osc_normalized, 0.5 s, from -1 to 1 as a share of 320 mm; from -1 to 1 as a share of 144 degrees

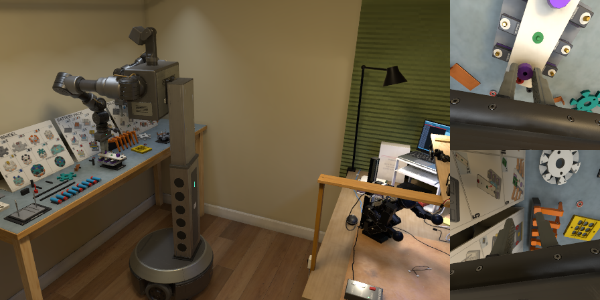R 455 -370 193, 0 0 -100, -100 -6 0, 34. L 363 76 95, 0 0 -100, 6 100 0, 24. Base. Camera -818 1913 900, 21 -91 -36, -97 -23 0

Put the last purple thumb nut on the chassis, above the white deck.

[0.000, 0.000, 0.000, 0.000, 0.000, 0.000, 0.38, 0.000, 0.000, -0.003, 0.000, 0.000, 0.168, 0.29, 0.000, 0.000, 0.000]
